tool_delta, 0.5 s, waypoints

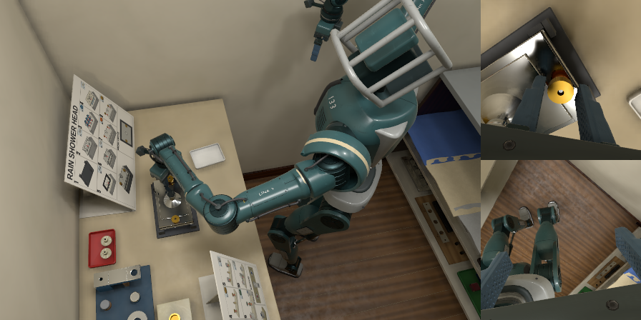R 332 848 987, 0 100 0, 46 0 89, 110. L -179 1113 591, -1 100 0, 52 0 85, 33. Base. Camera 1195, 5 85 52, 100 -6 0

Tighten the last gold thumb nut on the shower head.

R500500501 L500500500499499376500 B500500500
